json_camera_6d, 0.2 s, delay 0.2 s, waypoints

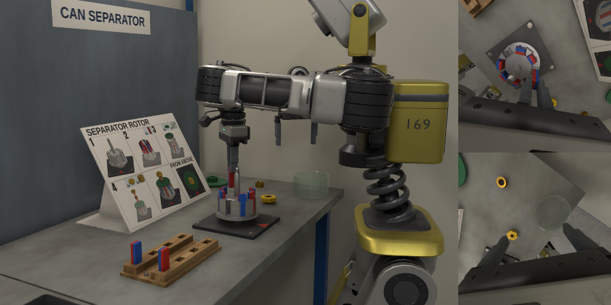R 216 -37 1505, 0 98 19, 97 -5 24, 110. L 9 41 1273, 0 98 19, -29 -18 94, 11. Base. Camera 1248, 0 -98 -19
{"right": {"position": [0.216, -0.037, 1.505], "rotation": [-0.246, -0.184, 0.952, 0.969, -0.046, 0.242], "gripper": 0.110}, "left": {"position": [0.009, 0.041, 1.273], "rotation": [-0.956, 0.053, -0.290, -0.294, -0.181, 0.938], "gripper": 0.011}, "base": [0.000, 0.000, 0.000]}

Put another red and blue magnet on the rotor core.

{"right": {"position": [0.216, -0.037, 1.505], "rotation": [-0.246, -0.184, 0.952, 0.969, -0.046, 0.242], "gripper": 0.110}, "left": {"position": [0.009, 0.048, 1.273], "rotation": [-0.955, 0.055, -0.291, -0.296, -0.182, 0.938], "gripper": 0.000}, "base": [-0.001, 0.000, 0.000]}
